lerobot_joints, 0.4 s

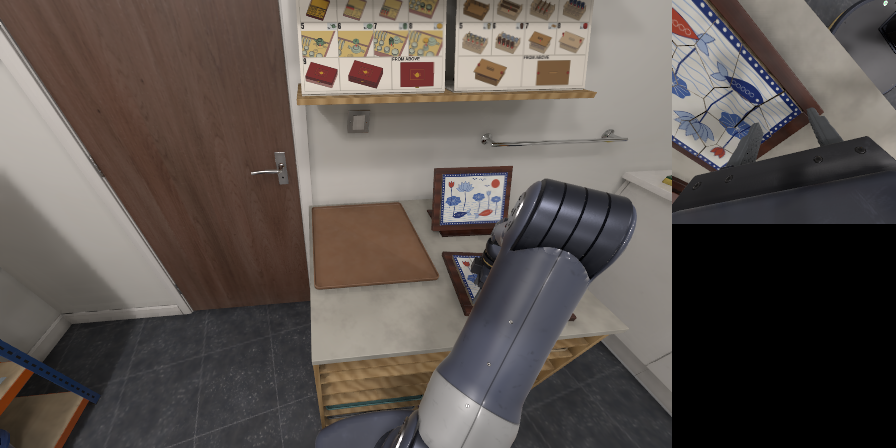R joints 41 41 82 0 57 82, 425 -318 875, 0 -1 -100, -85 53 0, 66. Torso joints 455. Base. Camera 26 144 1492, 77 -7 -63, -10 -100 0
{"j1.pos": 40.9, "j2.pos": 40.9, "j3.pos": 81.7, "j4.pos": -0.4, "j5.pos": 57.3, "j6.pos": 81.6, "grip.pos": 60, "t1.pos": 455.0, "forward.pos": 0.0, "left.pos": 0.0, "turn_left.pos": 0.0}

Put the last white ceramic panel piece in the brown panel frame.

{"j1.pos": 40.9, "j2.pos": 39.6, "j3.pos": 81.1, "j4.pos": -0.4, "j5.pos": 59.2, "j6.pos": 81.6, "grip.pos": 60, "t1.pos": 455.0, "forward.pos": 0.0, "left.pos": 0.1, "turn_left.pos": 0.0}
